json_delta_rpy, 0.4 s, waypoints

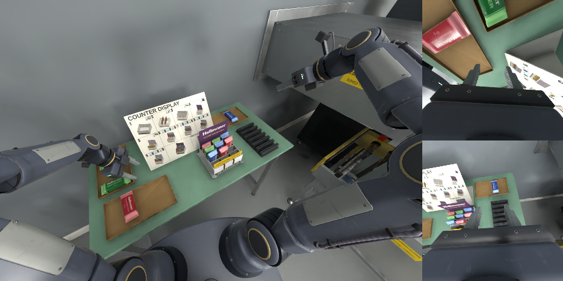R 464 -439 1267, 69 16 -71, 20 -98 -2, 52. L 442 219 976, 8 -33 -94, 97 -20 15, 56. Base. Camera 47 -22 1533, 64 -18 -75, -27 -96 0

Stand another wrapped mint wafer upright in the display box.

{"right": {"position": {"x": 0.0, "y": -0.6, "z": -0.1}, "rotation": {"roll": 0.2, "pitch": -0.3, "yaw": -0.7}}, "left": {"position": {"x": 3.9, "y": 104.4, "z": -28.0}, "rotation": {"roll": -16.5, "pitch": 7.8, "yaw": 16.1}}}
